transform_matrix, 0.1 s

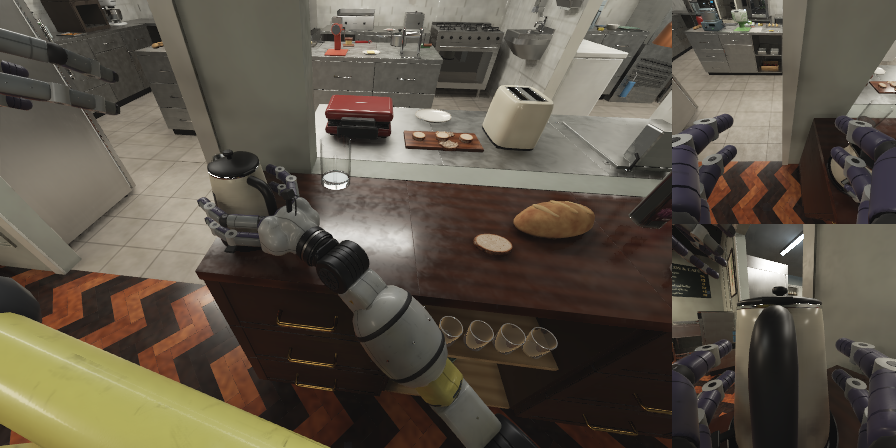R 614 434 1020, 38 92 7, 93 -38 0, 173, tips 29 -99 235, 29 99 235, -29 99 235, -29 -99 235. L 510 707 1282, 83 15 -54, 18 -98 0, 170, tips 29 98 234, 29 -97 235, -29 -97 235, -29 98 234. Camera 150 26 1440, 70 23 -68, 31 -95 0
right matrix: -0.023 0.925 0.378 0.614 -0.062 -0.379 0.923 0.434 0.998 -0.002 0.066 1.020; gripper: 0.173; thumb: 0.029 -0.099 0.235; index: 0.029 0.099 0.235; middle: -0.029 0.099 0.235; ring: -0.029 -0.099 0.235
left matrix: 0.536 0.175 0.826 0.510 0.096 -0.985 0.146 0.707 0.839 0.001 -0.544 1.282; gripper: 0.170; thumb: 0.029 0.098 0.234; index: 0.029 -0.097 0.235; middle: -0.029 -0.097 0.235; ring: -0.029 0.098 0.234

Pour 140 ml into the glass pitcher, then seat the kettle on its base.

right matrix: -0.023 0.925 0.378 0.605 -0.062 -0.379 0.923 0.411 0.998 -0.002 0.066 1.020; thumb: 0.029 -0.100 0.235
left matrix: 0.536 0.175 0.826 0.510 0.096 -0.985 0.147 0.707 0.839 0.001 -0.544 1.283; index: 0.029 -0.098 0.235; middle: -0.029 -0.098 0.235; ring: -0.029 0.098 0.235
